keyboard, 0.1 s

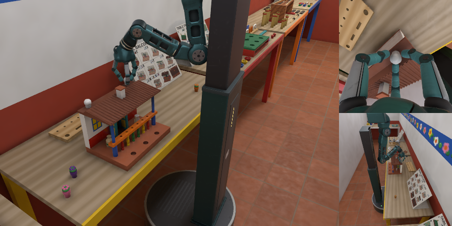R -195 536 1160, -1 100 0, 97 1 -25, 32, tips 0 -24 152, 21 12 153, -21 12 152. Base. Camera 774, 0 53 85, 100 0 0

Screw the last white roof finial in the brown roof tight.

> x3 thumb 0 2 0 index -3 -2 -1 middle 2 -1 0
